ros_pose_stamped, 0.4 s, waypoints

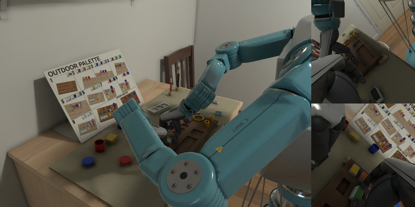R 442 100 41, 0 0 -100, 100 -4 0, 14, tips 16 27 124, 15 66 125, 6 45 63. L 414 233 57, 0 0 -100, 1 100 0, 24, tips 15 -20 124, 15 -74 125, 6 -44 74. Base. Camera 88 742 554, 49 -75 -45, -84 -55 0
right_pose: {position: {x: 0.4425, y: 0.1004, z: 0.0408}, orientation: {x: -0.721, y: -0.693, z: 0.000, w: 0.000}}
right_gripper: {position: 0.0135}
right_thumb: {thumb_x: 0.0157, thumb_y: 0.0272, thumb_z: 0.1241}
right_index: {index_x: 0.0148, index_y: 0.0663, index_z: 0.1252}
right_middle: {middle_x: 0.0060, middle_y: 0.0452, middle_z: 0.0626}
left_pose: {position: {x: 0.4143, y: 0.2327, z: 0.0571}, orientation: {x: 0.006, y: 1.000, z: 0.001, w: 0.000}}
left_gripper: {position: 0.0244}
left_thumb: {thumb_x: 0.0150, thumb_y: -0.0195, thumb_z: 0.1242}
left_index: {index_x: 0.0153, index_y: -0.0743, index_z: 0.1253}
left_middle: {middle_x: 0.0061, middle_y: -0.0436, middle_z: 0.0741}
base: {forward: 0.0000, left: 0.0000, turn_left: 0.000}

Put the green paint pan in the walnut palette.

right_pose: {position: {x: 0.4422, y: 0.1007, z: 0.0488}, orientation: {x: -0.719, y: -0.692, z: -0.012, w: 0.054}}
right_gripper: {position: 0.0000}
right_thumb: {thumb_x: 0.0171, thumb_y: 0.0452, thumb_z: 0.1189}
right_index: {index_x: 0.0172, index_y: 0.0494, index_z: 0.1204}
right_middle: {middle_x: 0.0060, middle_y: 0.0454, middle_z: 0.0627}
left_pose: {position: {x: 0.4142, y: 0.2326, z: 0.0568}, orientation: {x: 0.006, y: 1.000, z: 0.001, w: 0.000}}
left_gripper: {position: 0.0245}
left_thumb: {thumb_x: 0.0151, thumb_y: -0.0194, thumb_z: 0.1242}
left_index: {index_x: 0.0152, index_y: -0.0736, index_z: 0.1252}
left_middle: {middle_x: 0.0058, middle_y: -0.0439, middle_z: 0.0739}
